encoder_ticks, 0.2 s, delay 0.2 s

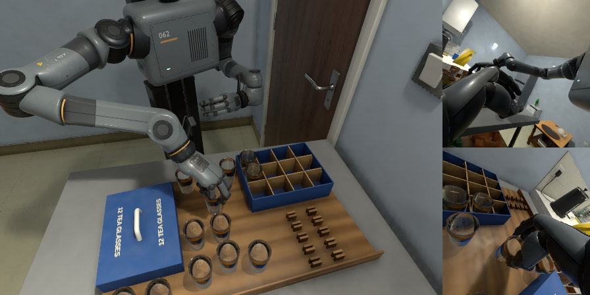R joints 51 78 -68 126 47 -47 50, 547 -166 91, 0 1 -100, 90 43 1, 43, tips 17 18 123, 26 78 124, 6 77 124, -13 40 64. L joints -37 15 -14 141 102 -70 -18, 245 -11 148, -42 -89 -15, -76 44 -47, 15, tips 17 -31 123, 25 -63 124, 6 -63 124, -14 -63 121. Torso joints 684. Camera 916 -343 627, -64 37 -68, 54 84 -5
2627,2934,1270,3480,2584,1518,2618,43,17,18,123,26,78,124,6,77,124,-13,40,64,1632,2214,1894,3655,3214,1246,1848,15,17,-31,123,25,-63,124,6,-63,124,-14,-63,121,684

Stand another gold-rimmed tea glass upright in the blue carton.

2715,2952,1325,3506,2723,1440,2585,27,18,32,121,25,69,123,6,68,123,-13,40,59,1634,2214,1895,3654,3215,1246,1849,16,16,-31,123,25,-63,124,6,-63,124,-15,-63,121,684
